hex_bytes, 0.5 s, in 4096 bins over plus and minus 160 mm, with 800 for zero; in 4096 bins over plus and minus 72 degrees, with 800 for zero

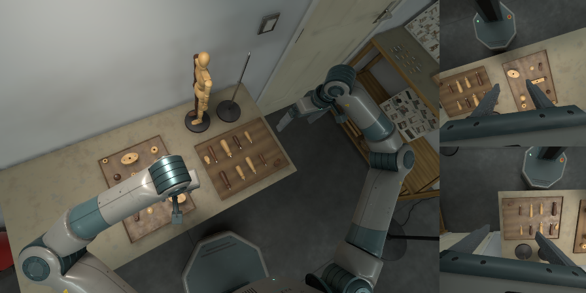R 394 707 375, 0 100 0, -95 0 -31, 128. L -38 718 103, 0 100 0, -94 0 -33, 73. Base. Camera 1028, 13 93 35, 99 -14 0

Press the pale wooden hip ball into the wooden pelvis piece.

800800800800800800000795AB5C038068065299EB800800800
